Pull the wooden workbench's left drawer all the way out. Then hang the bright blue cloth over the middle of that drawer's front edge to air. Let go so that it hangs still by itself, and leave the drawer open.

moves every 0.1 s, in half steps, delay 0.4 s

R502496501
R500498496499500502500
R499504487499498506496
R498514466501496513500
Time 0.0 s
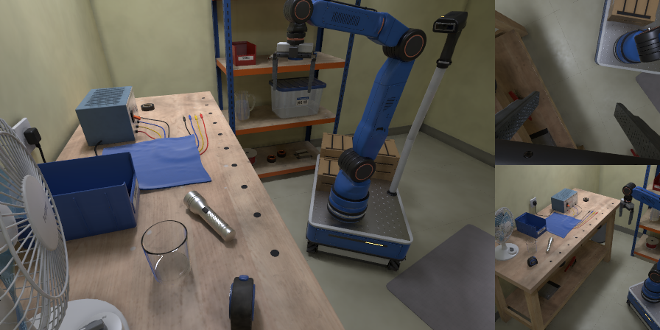C532 R544581518500600500596500471128

R494524440500494520493
R491534423499494526500
R492540415499492530496
R492544411499490532500
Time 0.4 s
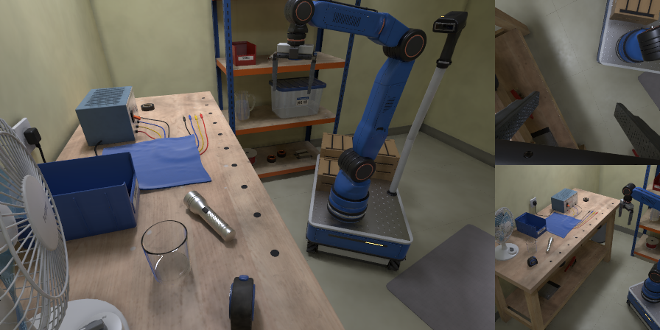C532 R544582514495600500596504472124

R489544407499490532497
R486544404498490534500
R484542399498490534496
R485542397498490534500
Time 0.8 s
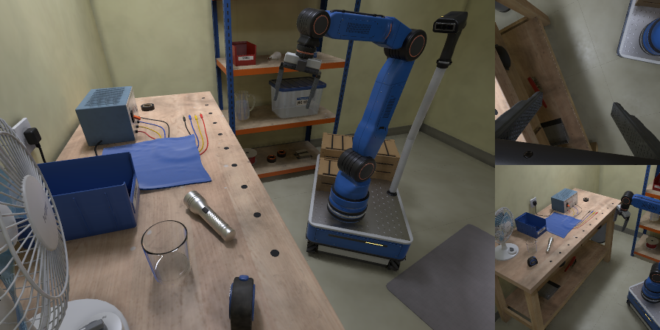C532 R541591497476597501595524478117

R485542397499490532496
R489542398497490531500
R492542402496490533497
R491542404498490534500
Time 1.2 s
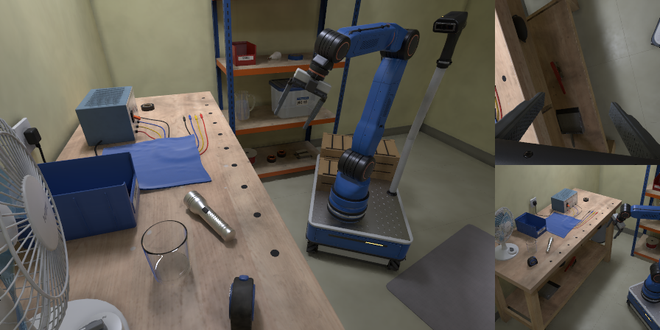C532 R538600478456590499588543483110

R491542399499490532496
R491542399499488532500
R493542400499488532496
R494540403499490532500
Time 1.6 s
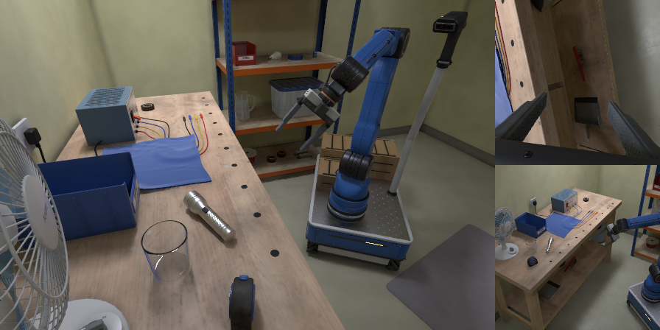C532 R535611455434575495575566489103

R494540403499490532497
R494540403500488535500
R494542403500488535496
R493540400499490532500
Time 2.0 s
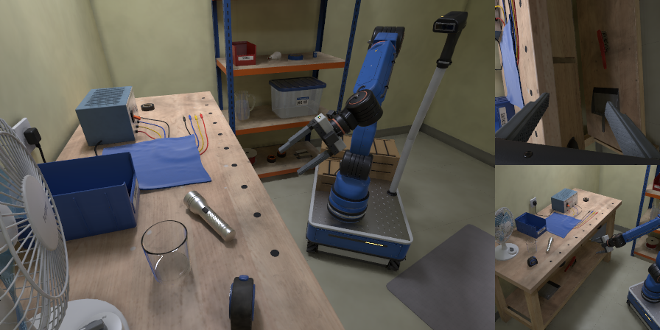C532 R533619436421560491561579494095

R491534399499490532497
R493532398500490533500
R496534402500490533496
R497534404499490532500
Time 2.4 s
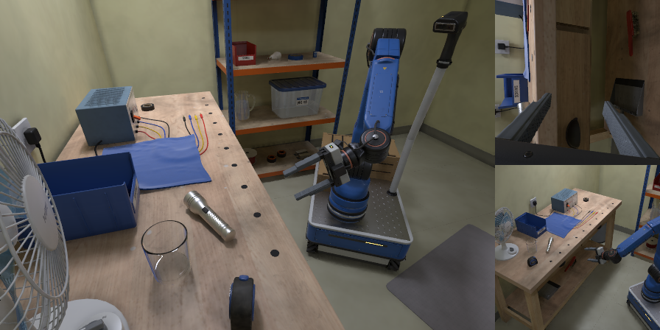C532 R531630413408537484538593498088

R496532408499490532500
R495524423501492527500
R499516445500494520500
R501506470499496513500
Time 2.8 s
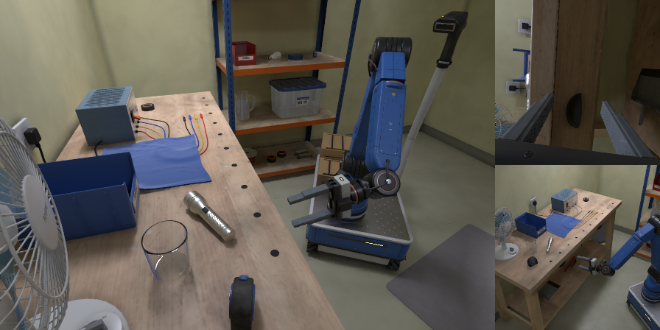C532 R530637394404518479518598500081

R501502487499498506503
hold
R501494503
hold
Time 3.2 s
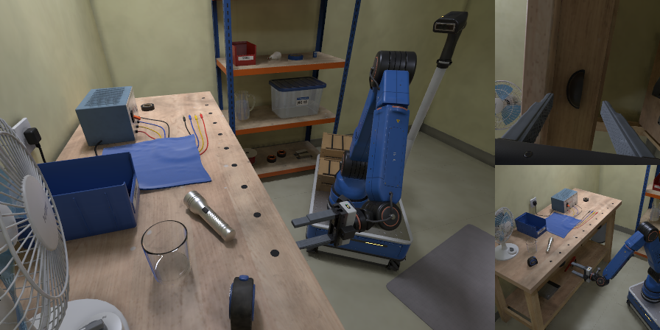C532 R529643379403501474501600500081

hold
R501496503500500500496
hold
R502496501
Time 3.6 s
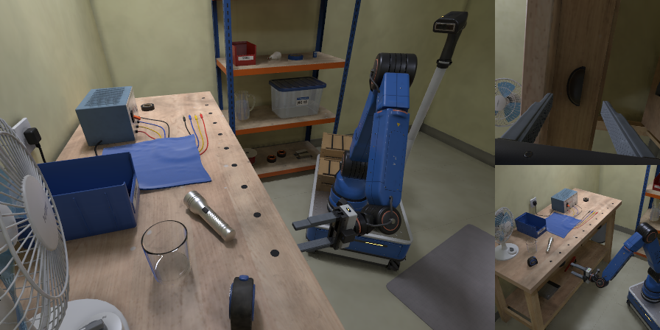C532 R529643378403500474500600500084

R502496501500500500506
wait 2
R502494501
R502492501
R503492503
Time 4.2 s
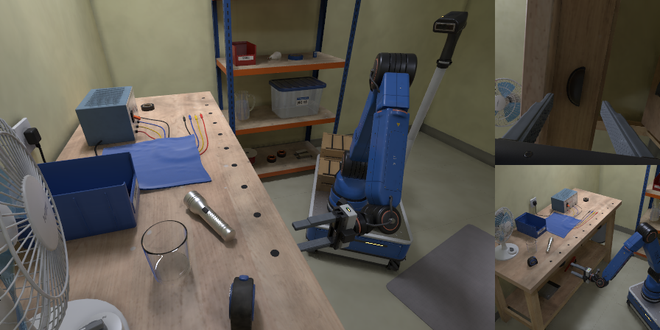C532 R529643378403500474500600500080

hold
R502494501
hold
hold
hold
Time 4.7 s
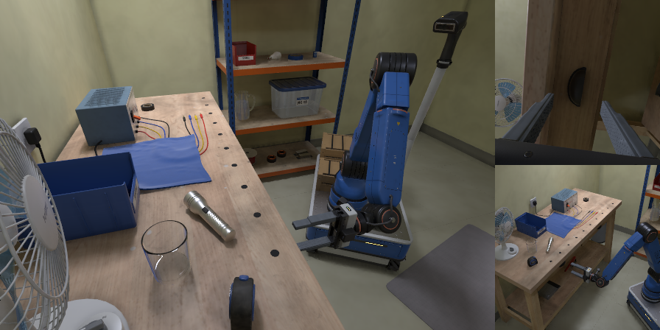C532 R529642379403500474500600500080

R485496500500500500493
R464494497500500500481
R444492497
R435490497500498500480
R441490495
R455490493
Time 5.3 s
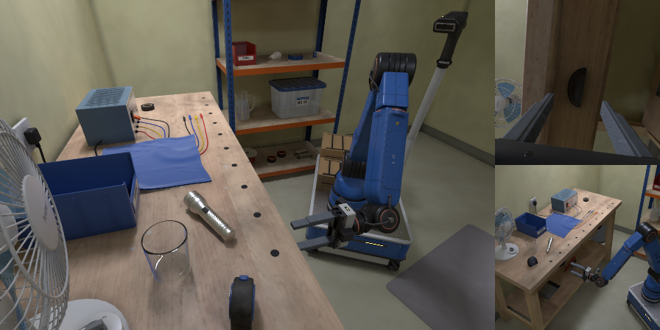C532 R525642378403500474500600500076

R467494491
R468496492
R471496491
R476496494
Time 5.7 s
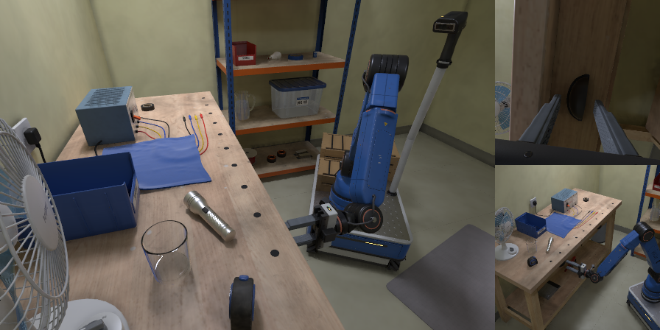C532 R513641377404501473501600500056

R488494497
hold
hold
R502496501499500502460
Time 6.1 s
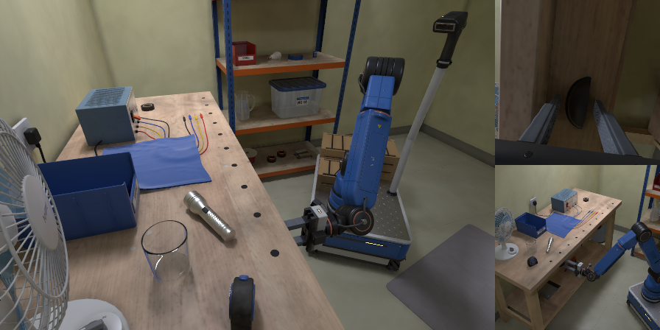C532 R506641375404501473501600500056

R502496501499500502460
R502496501500500500460
hold
R502494501500500500465
hold
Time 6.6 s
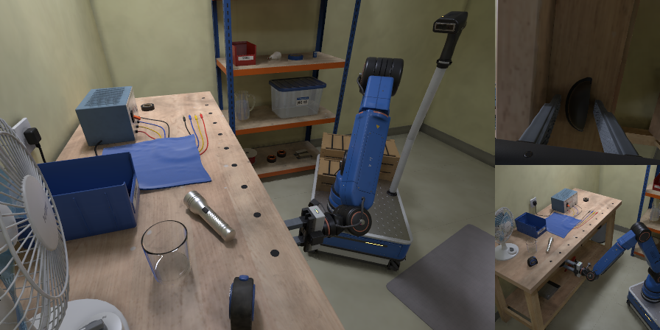C532 R506641375404500473500600500056

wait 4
R513496506
R530496511
R561496516
R586496524
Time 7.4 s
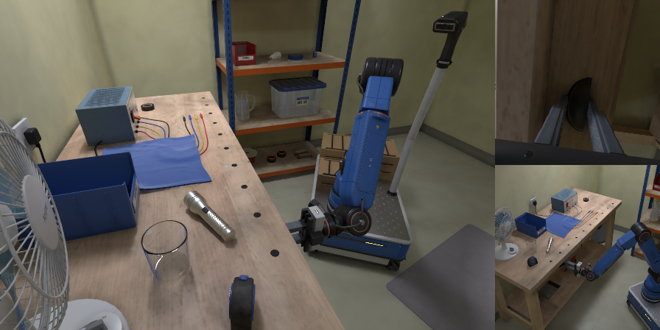C532 R506641375404500473500600500033

R601496528
R602498531
R601498530
R599498529
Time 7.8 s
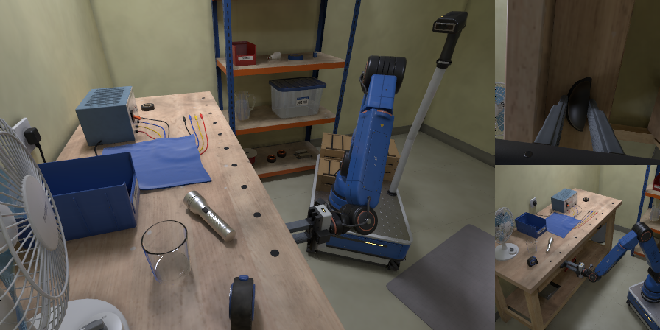C532 R513641377404500473500600500033

R601498530
R601496530
R598496531
R596494530
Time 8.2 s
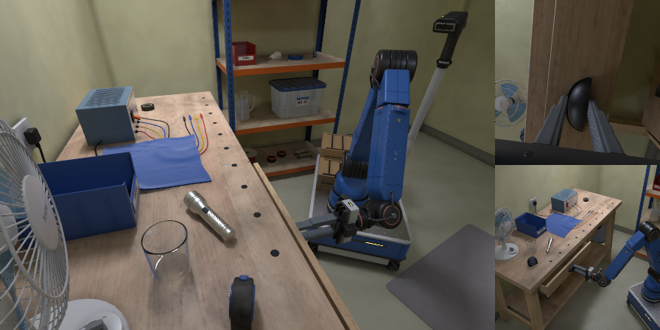C532 R536641383404500474500600500033

R597492528
R598492527
R599492525
R599492525
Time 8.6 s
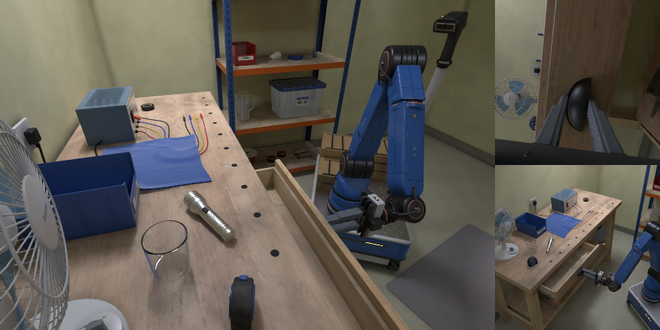C532 R554641388404500474500600500033

R596492526
R591494526
R575494523
R560496518
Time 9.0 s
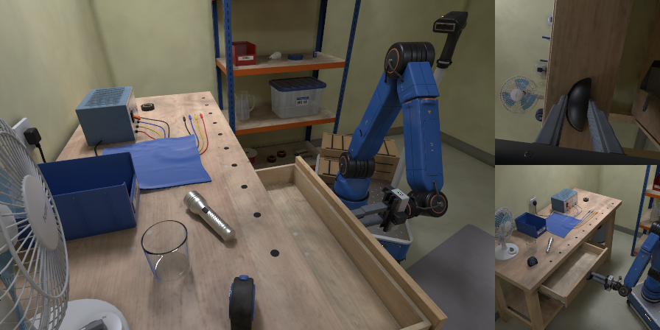C532 R577641395403500474500600500033

R544496515
R536496512
R533496510
R531496510
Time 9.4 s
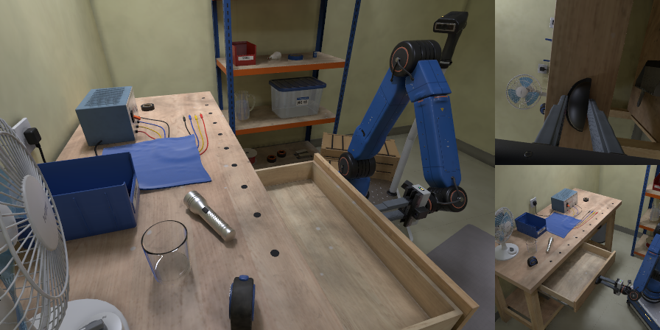C532 R593641399404500474500600500033

R521496507
hold
hold
R509496504500500500522
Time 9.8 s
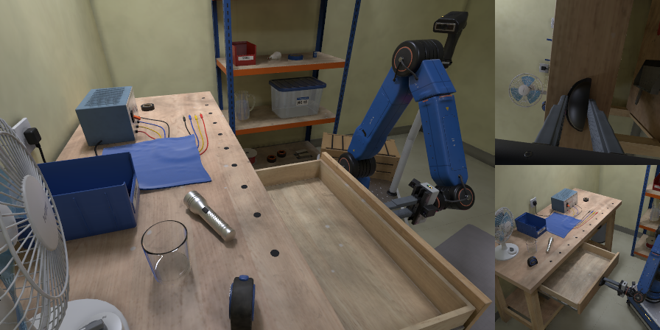C532 R599641401404500473500600500033

hold
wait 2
R510496502
hold
R508498501
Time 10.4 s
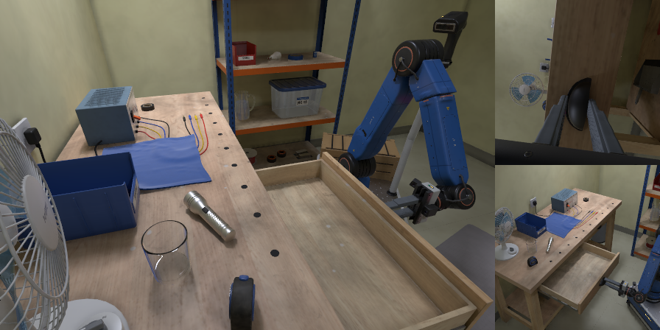C532 R599641401404500473500600500033

R527498508
R540484509502500496500
R540460509502500490500
R525434507503500484500
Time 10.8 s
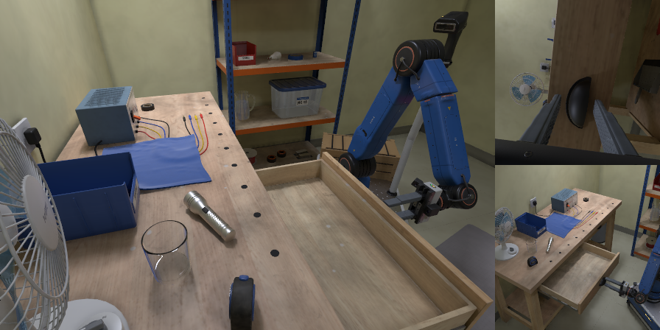C532 R601641401404500473500600500055

R507412503506500476500
R493400501506500472500
R488396503504502471500
R472406505499504473500
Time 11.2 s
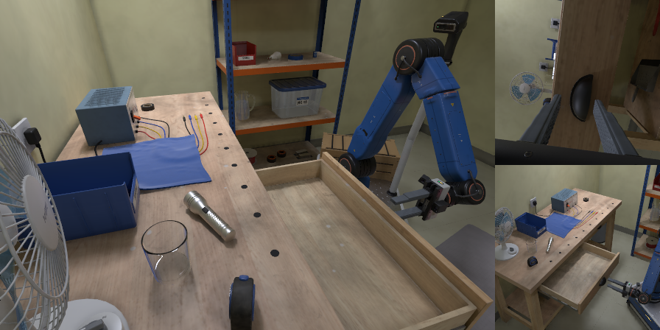C532 R608638403404503473503600501055

R448418507491508472500
R426434513484512473500
R414448516478516477500
R408462520475518482500
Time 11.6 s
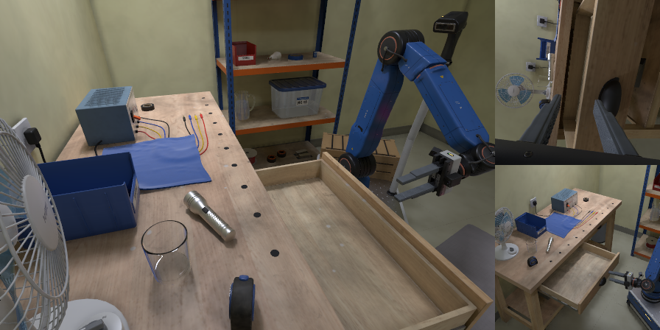C532 R607619403406522474522597505055

R407472522474520484500
R407474522472520485504
R408472520472520485500
R408470520472522485500
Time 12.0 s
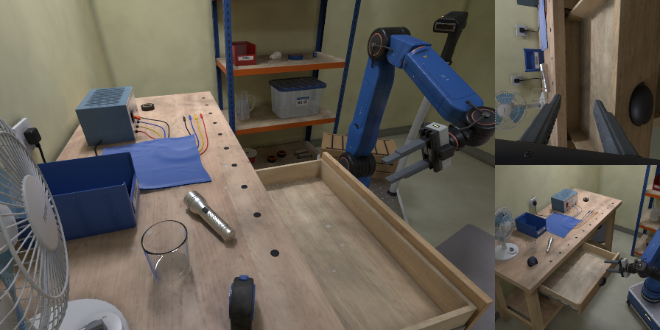C532 R591604405410540480542590490055

R409474518472522483500
R408476515472520485505
R408476513473520486500
R410476514473520486497
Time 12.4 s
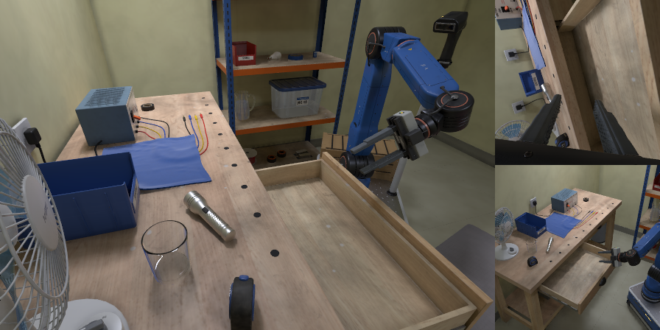C532 R571599410413547484549580466055

R410476514472522485500
R409476516472522485500
R405480516473520486508
R403482515473520486500
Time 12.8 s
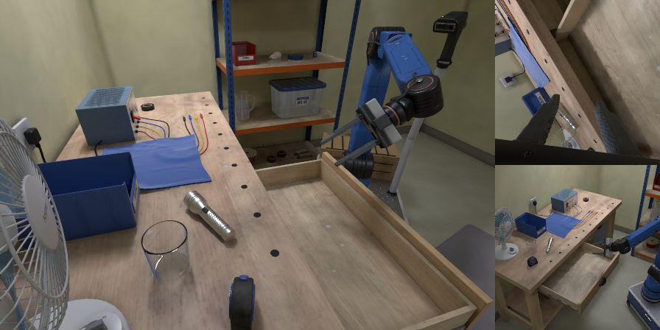C532 R553594412417554487551567446060

R403480515472520485500
R401480515472522483500
R401480515474522484500
R400482512475520487500
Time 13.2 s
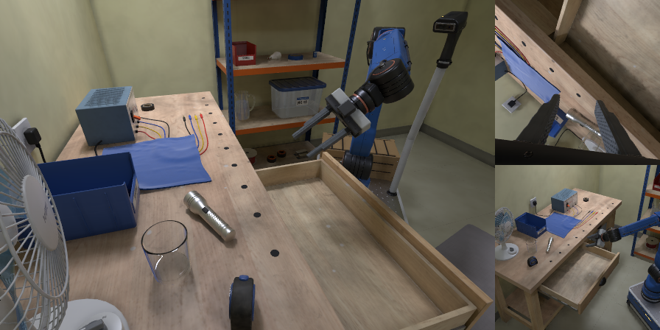C532 R531590416422562487548545425057

R403482511475518487500
R402486508477516487500
R402490508481514489505
R402498504486512492500
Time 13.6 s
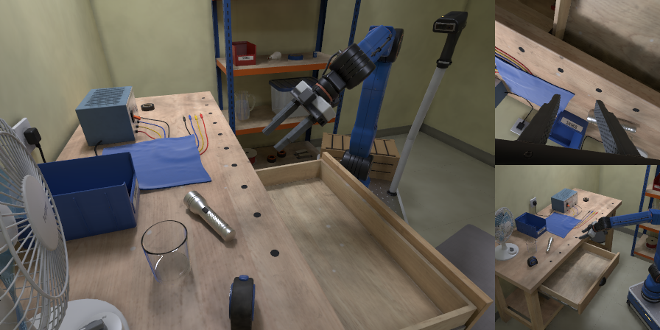C532 R509587419429569486540523411058

R400504499490510493500
R398508493492506494500
R400508492495504496496
R403508491
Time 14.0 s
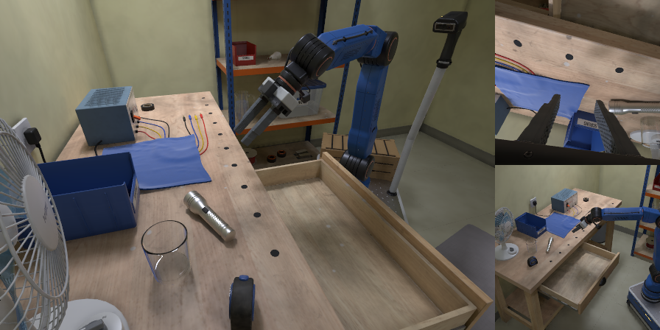C532 R491585420434573483532507405058

R406512488500500500500
R415512488500500500507
R433508487500500500500
R458502492
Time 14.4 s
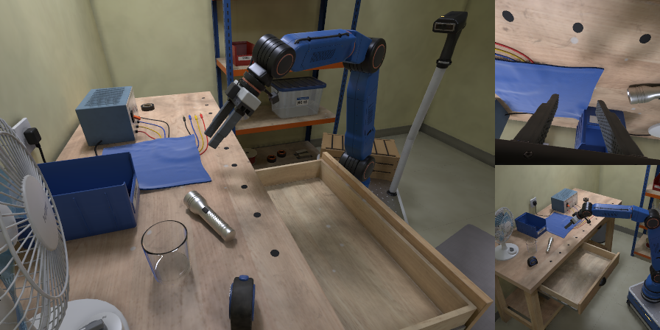C532 R466587419437576483526500404063

R483498499
hold
R504494502500500500500
hold
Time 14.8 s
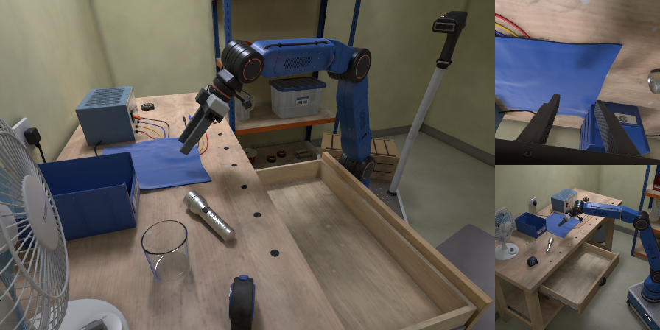C532 R449591416438577483527500404059

hold
hold
hold
hold
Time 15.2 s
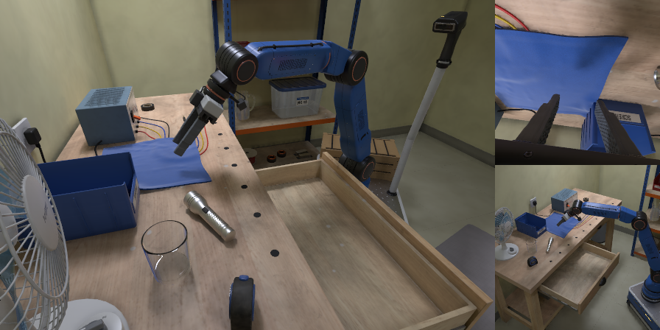C532 R448591416438577483527500404060

R504494500
hold
R504494500
hold
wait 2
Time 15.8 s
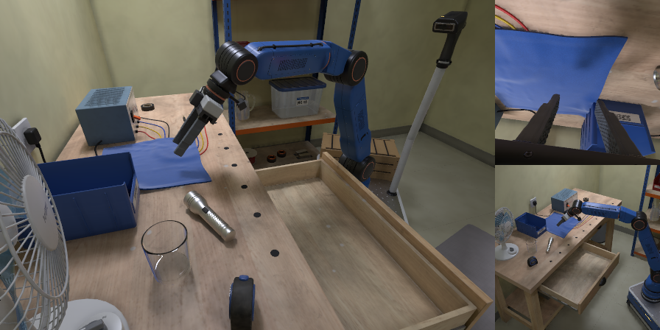C532 R448591416438577483527500404060

R494510495
R483528488
R473542481
R471544481
R476546480
R482540485
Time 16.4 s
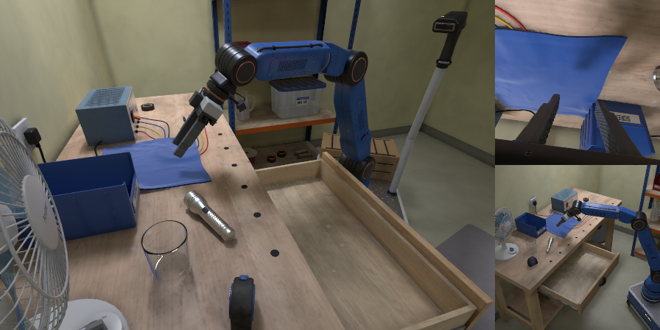C532 R446594414438577483527500404060

R489532491
R491526496
R496522498
R500520500
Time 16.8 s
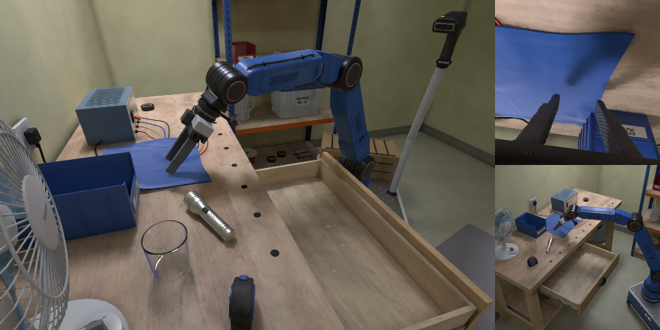C532 R441604410438577483527500404060

R503510499
hold
R502500501
R502500501500500500490
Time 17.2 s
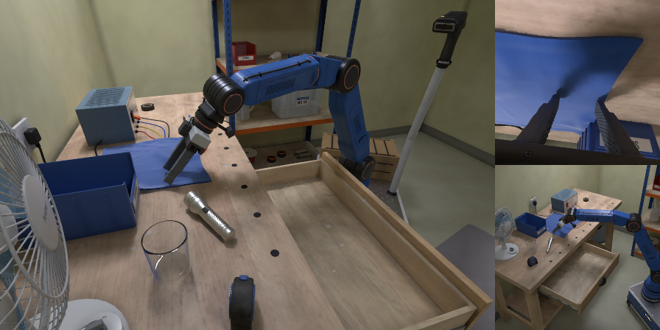C532 R439611410438577483527500404060

R502500501500500500490
R502500501500500500490
hold
R502500501501500498497
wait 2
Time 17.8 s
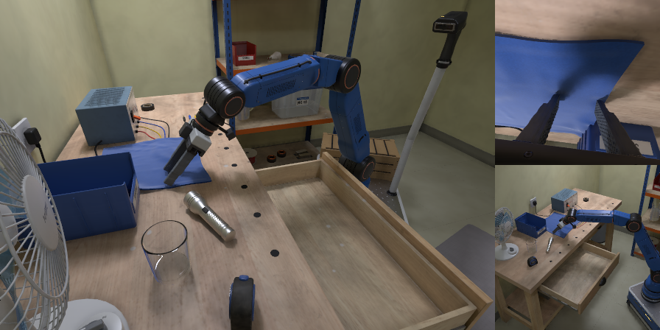C532 R439611410438576483526500404056

hold
hold
hold
R502500501500500500490
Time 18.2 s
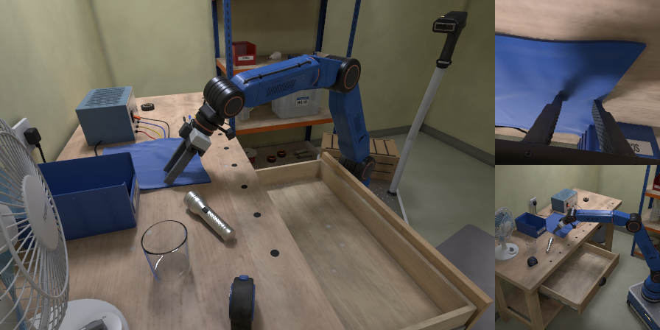C532 R439611410438577483526500404051

R502500501500500500490
R502500501500500500497
hold
hold
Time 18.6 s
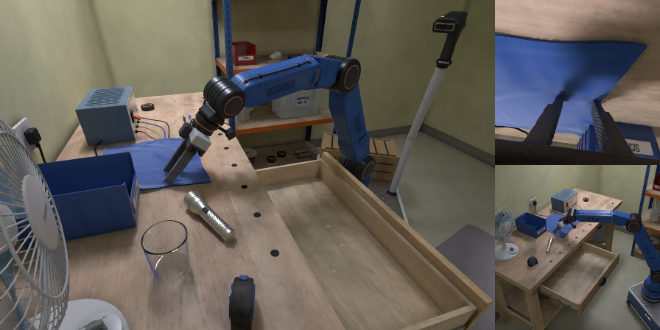C532 R439611410438577483526500404048

hold
R502500501501500498490
R502500501501500498490
R502500501500498500497
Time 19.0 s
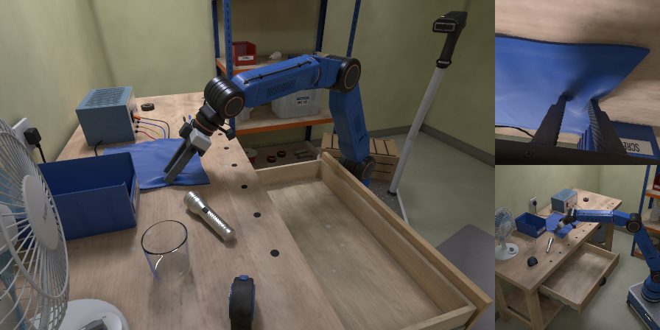C532 R439611410438576483526500404036

hold
hold
hold
R502500501501500498490
